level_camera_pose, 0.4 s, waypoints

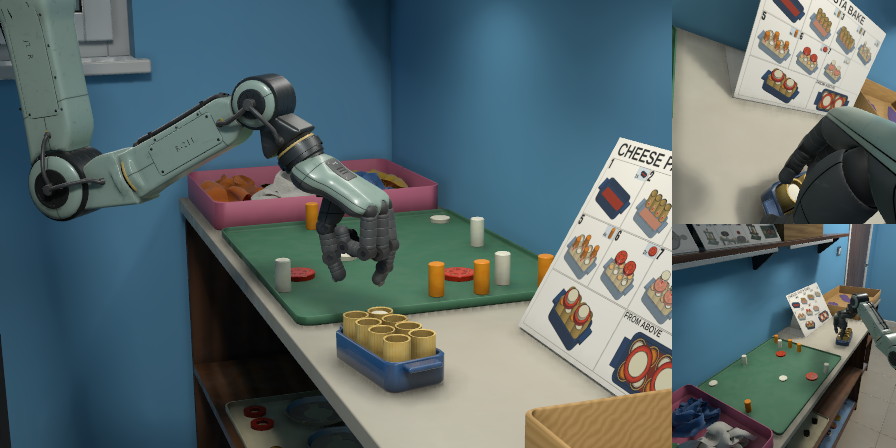R 22 397 1417, 1 100 0, 92 -1 -40, 22, tips 20 28 148, 20 85 150, 8 52 89, -13 49 80. Base. Camera 501, 0 23 97, 100 2 0
R506599604501600500592499460022t500500500i500500500m500500500r500500500 B500500500

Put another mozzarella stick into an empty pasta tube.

R489600639500600500580500440022m500501500
